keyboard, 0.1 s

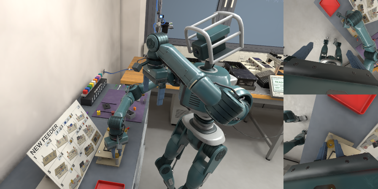R -94 741 679, 0 100 0, -86 0 -50, 23. L 61 348 633, 0 100 0, -42 0 91, 110. Base. Camera 824, 3 48 88, 100 -5 0

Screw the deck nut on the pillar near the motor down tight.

R> w1 e11 x6
